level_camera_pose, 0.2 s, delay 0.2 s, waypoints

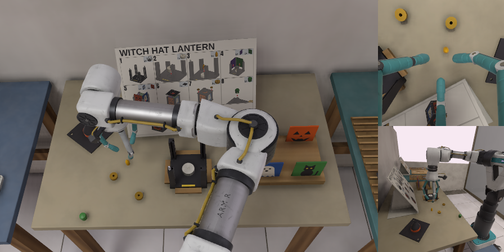R -229 952 555, 1 100 -1, -50 2 87, 43, tips 0 -28 200, 24 14 199, -24 14 199. Base. Camera 1048, -4 83 55, 100 4 0
R443738389501600499450502587043t500500500i500500500m500500500 B500500500

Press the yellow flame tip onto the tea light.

R439745389500600499450501587044 B500501500
